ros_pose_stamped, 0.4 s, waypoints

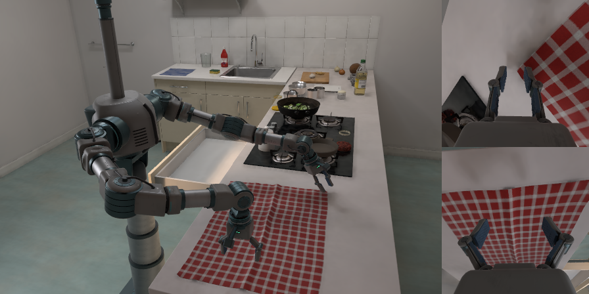R 553 -278 1010, 0 0 -100, -100 0 0, 96. L 759 334 943, 49 4 -87, -64 -66 -39, 34. Base. Camera 823 -1125 1792, -32 85 -42, 94 34 -4
right_pose: {position: {x: 0.5526, y: -0.2781, z: 1.0104}, orientation: {x: -0.706, y: 0.708, z: 0.000, w: 0.001}}
right_gripper: {position: 0.0960}
left_pose: {position: {x: 0.7588, y: 0.3337, z: 0.9434}, orientation: {x: -0.884, y: 0.392, z: -0.222, w: 0.124}}
left_gripper: {position: 0.0337}
base: {forward: 0.0000, left: 0.0000, turn_left: 0.000}

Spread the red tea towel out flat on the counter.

right_pose: {position: {x: 0.5526, y: -0.2782, z: 1.0103}, orientation: {x: -0.706, y: 0.709, z: 0.001, w: 0.001}}
left_pose: {position: {x: 0.7109, y: 0.3147, z: 0.9873}, orientation: {x: -0.921, y: 0.337, z: -0.171, w: 0.094}}
left_gripper: {position: 0.0397}
base: {forward: 0.0000, left: 0.0001, turn_left: 0.000}
